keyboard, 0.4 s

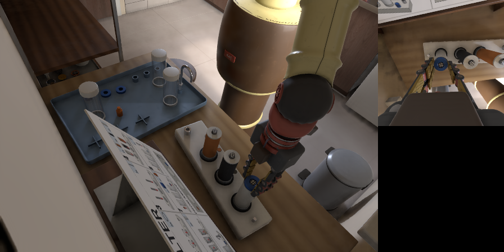R 206 541 289, 0 100 0, -48 0 88, 37. Base. Camera 720, 6 77 64, 100 -8 0

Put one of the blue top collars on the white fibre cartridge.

> f1 s1 z12
